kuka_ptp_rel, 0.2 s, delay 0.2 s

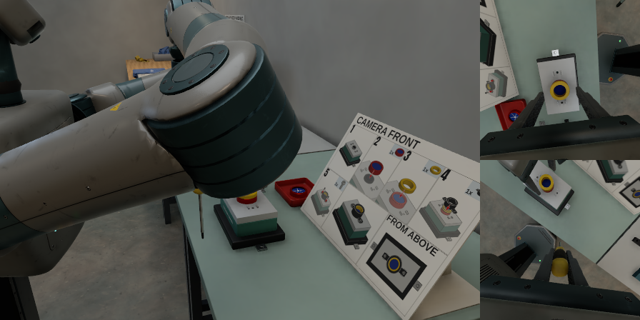R joints 113 22 -75 121 -60 98 -119, 397 -45 238, 0 0 -100, 68 -74 0, 29. L joints 103 40 -88 121 104 -93 7, 495 162 114, 0 0 -100, -97 -26 0, 82. Torso joints 602. Base. Camera 449 -660 511, 3 93 -37, 100 -4 -1

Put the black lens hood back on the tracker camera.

R: PTP_REL {A1 -0.04, A2 0.05, A3 0.00, A4 -0.02, A5 -0.02, A6 0.02, A7 -0.07}
R: GRIP(19.5)
L: PTP_REL {A1 -0.61, A2 7.15, A3 -0.02, A4 2.97, A5 -0.76, A6 -0.83, A7 -4.13}
